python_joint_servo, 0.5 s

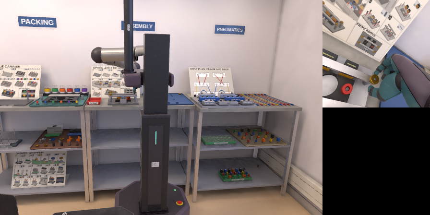R joints -75 93 -69 119 133 48 -53, 492 94 85, -2 0 -100, 99 -15 -2, 17, tips 15 23 124, 16 68 125, 6 43 73, -10 40 66, -21 39 59. Torso joints 837. Base. Camera -1489 188 472, 96 -15 -25, -15 -99 3
arm.servo_j([-1.315, 1.631, -1.211, 2.083, 2.318, 0.837, -0.921])
arm.gripper.move(0.017)
arm.move_thumb(0.015, 0.023, 0.124)
arm.move_index(0.016, 0.068, 0.125)
arm.move_middle(0.006, 0.043, 0.073)
arm.move_ring(-0.010, 0.040, 0.066)
arm.move_little(-0.021, 0.039, 0.059)
torso.move(0.837)
base.move(0.000, 0.000, 0.000)

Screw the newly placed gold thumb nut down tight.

arm.servo_j([-1.167, 1.804, -1.308, 2.072, 2.546, 1.378, -1.498])
arm.gripper.move(0.015)
arm.move_thumb(0.016, 0.027, 0.124)
arm.move_index(0.015, 0.071, 0.125)
arm.move_middle(0.006, 0.043, 0.074)
arm.move_little(-0.021, 0.039, 0.060)
